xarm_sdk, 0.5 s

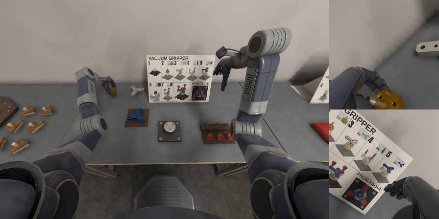R 547 -262 257, 0 0 -100, 100 0 0, 96, tips 15 -12 123, 21 106 124, 4 106 125, -13 107 122, -28 104 102. L 706 383 44, 0 0 -100, -100 9 0, 51, tips 15 -13 124, 24 -79 125, 7 -79 125, -9 -41 58, -21 -40 52. Base. Head 0 52. Camera 110 0 589, 61 0 -79, 0 -100 0
right.set_servo_cartesian([546.7, -262.2, 257.3, -179.9, -0.1, 90.0])
right.set_gripper_position(850)
right.move_thumb(14.9, -11.9, 123.1)
right.move_index(21.1, 105.6, 124.2)
right.move_middle(3.9, 106.2, 125.3)
right.move_ring(-12.6, 106.7, 121.6)
right.move_little(-28.2, 104.3, 102.2)
left.set_servo_cartesian([706.2, 382.6, 44.0, -179.8, -0.1, -94.9])
left.set_gripper_position(448)
left.move_thumb(15.5, -13.1, 124.5)
left.move_index(24.0, -78.5, 125.3)
left.move_middle(6.6, -78.8, 125.2)
left.move_ring(-9.4, -40.9, 57.7)
left.move_little(-21.3, -40.4, 52.1)
base.move(0.0, 0.0, 0.0)
head.move(0.0, 52.0)

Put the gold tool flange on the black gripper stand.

right.set_servo_cartesian([546.6, -262.2, 257.2, -179.9, -0.1, 90.0])
left.set_servo_cartesian([696.3, 370.2, 56.2, -180.0, -0.2, -97.2])
left.set_gripper_position(320)
left.move_thumb(18.1, -45.9, 116.4)
left.move_index(21.9, -60.8, 122.3)
left.move_middle(6.2, -61.1, 120.2)
left.move_ring(-10.2, -43.5, 55.3)
left.move_little(-21.0, -40.4, 51.9)
base.move(0.1, 0.0, 0.0)
